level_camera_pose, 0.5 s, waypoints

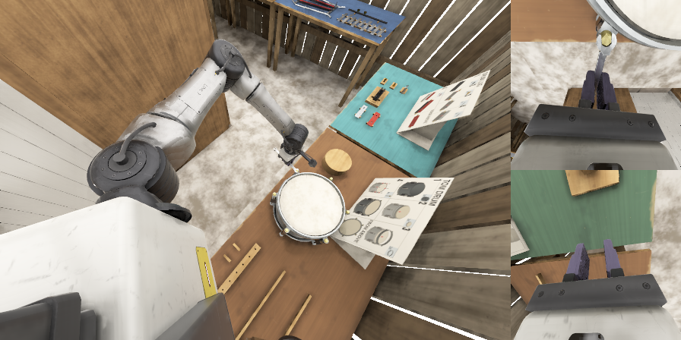R -253 734 -272, -17 93 -32, -73 9 68, 27. L 148 690 381, 0 100 -1, -78 0 -62, 9. Base. Head 70 64. Camera 867, 0 90 44, 100 0 0
R437684182483593468427509568027 L537673345500600499422500438009 B500500500 E500500

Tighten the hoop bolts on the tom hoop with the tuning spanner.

L539672347501600499414500450000
